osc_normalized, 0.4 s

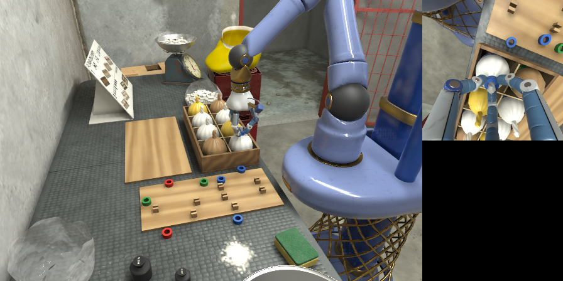R 307 -178 117, -3 2 -100, 99 -15 -4, 20, tips 0 -20 146, 16 8 146, -15 8 146. Base. Camera 591 661 632, -18 -83 -53, -98 22 -1

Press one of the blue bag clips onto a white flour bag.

[0.000, 0.000, 0.000, 0.000, 0.000, 0.000, 0.64, 0.000, -0.071, 0.024, 0.057, 0.041, 0.024, -0.058, 0.044, 0.023, 0.000, 0.000, 0.000]
